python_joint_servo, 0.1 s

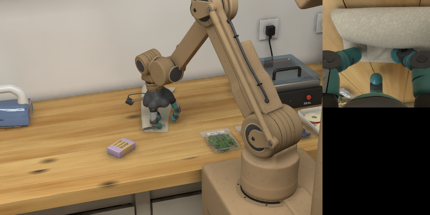R joints 68 38 139 -9 96 63, 198 -497 25, -17 4 -98, -66 -75 9, 50, tips 0 -35 120, 31 18 120, -31 18 120. Torso joints 52. Camera 590 1119 885, -21 -87 -44, -97 25 -4
arm.servo_j([1.184, 0.667, 2.429, -0.149, 1.672, 1.108])
arm.gripper.move(0.050)
arm.move_thumb(0.000, -0.035, 0.120)
arm.move_index(0.031, 0.018, 0.120)
arm.move_middle(-0.031, 0.018, 0.120)
torso.move(0.052)

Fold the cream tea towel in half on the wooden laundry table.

arm.servo_j([1.189, 0.673, 2.423, -0.141, 1.670, 1.104])
arm.gripper.move(0.040)
arm.move_thumb(0.000, -0.030, 0.120)
arm.move_index(0.026, 0.015, 0.120)
arm.move_middle(-0.027, 0.015, 0.120)
